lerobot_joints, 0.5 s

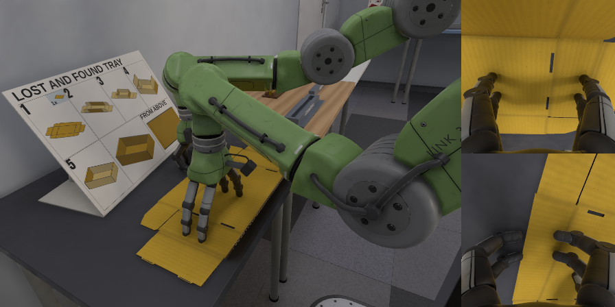R joints -18 16 33 42 42 -121 -134, 521 -48 762, -13 -3 -99, -96 -24 13, 44, tips 19 -30 131, 18 30 130, -18 30 131, -18 -33 131. L joints -18 -15 32 88 131 132 58, 409 91 774, 1 0 -100, 2 100 0, 126, tips 18 74 146, 18 -74 146, -18 -74 147, -18 74 147. Torso joints 705. Base. Camera 146 481 1169, 43 -76 -49, -88 -46 -5
{"right_j1.pos": -18.2, "right_j2.pos": 15.7, "right_j3.pos": 32.8, "right_j4.pos": 41.8, "right_j5.pos": 42.2, "right_j6.pos": -121.0, "right_j7.pos": -134.1, "right_grip.pos": 35, "right_thumb_x.pos": 18.6, "right_thumb_y.pos": -29.9, "right_thumb_z.pos": 130.6, "right_index_x.pos": 18.4, "right_index_y.pos": 30.0, "right_index_z.pos": 130.3, "right_middle_x.pos": -18.4, "right_middle_y.pos": 30.1, "right_middle_z.pos": 131.0, "right_ring_x.pos": -18.4, "right_ring_y.pos": -32.7, "right_ring_z.pos": 131.1, "left_j1.pos": -17.9, "left_j2.pos": -14.8, "left_j3.pos": 32.0, "left_j4.pos": 88.0, "left_j5.pos": 131.2, "left_j6.pos": 132.4, "left_j7.pos": 57.9, "left_grip.pos": 100, "left_thumb_x.pos": 18.4, "left_thumb_y.pos": 74.5, "left_thumb_z.pos": 146.3, "left_index_x.pos": 18.4, "left_index_y.pos": -74.3, "left_index_z.pos": 146.4, "left_middle_x.pos": -18.4, "left_middle_y.pos": -73.7, "left_middle_z.pos": 146.7, "left_ring_x.pos": -18.4, "left_ring_y.pos": 73.8, "left_ring_z.pos": 146.7, "t1.pos": 705.3, "forward.pos": 0.0, "left.pos": 0.0, "turn_left.pos": 0.0}

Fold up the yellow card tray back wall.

{"right_j1.pos": -15.9, "right_j2.pos": 15.1, "right_j3.pos": 33.2, "right_j4.pos": 41.7, "right_j5.pos": 47.0, "right_j6.pos": -121.0, "right_j7.pos": -136.6, "right_grip.pos": 35, "right_thumb_x.pos": 18.6, "right_thumb_y.pos": -29.9, "right_thumb_z.pos": 130.6, "right_index_x.pos": 18.4, "right_index_y.pos": 29.5, "right_index_z.pos": 130.4, "right_middle_x.pos": -18.4, "right_middle_y.pos": 30.3, "right_middle_z.pos": 131.1, "right_ring_x.pos": -18.4, "right_ring_y.pos": -27.3, "right_ring_z.pos": 130.0, "left_j1.pos": -19.0, "left_j2.pos": -13.6, "left_j3.pos": 29.6, "left_j4.pos": 86.2, "left_j5.pos": 130.9, "left_j6.pos": 129.8, "left_j7.pos": 61.2, "left_grip.pos": 93, "left_thumb_x.pos": 18.4, "left_thumb_y.pos": 65.5, "left_thumb_z.pos": 150.2, "left_index_x.pos": 18.4, "left_index_y.pos": -57.3, "left_index_z.pos": 152.1, "left_middle_x.pos": -18.4, "left_middle_y.pos": -62.6, "left_middle_z.pos": 150.6, "left_ring_x.pos": -18.4, "left_ring_y.pos": 65.4, "left_ring_z.pos": 149.4, "t1.pos": 703.6, "forward.pos": 0.0, "left.pos": 0.0, "turn_left.pos": 0.0}
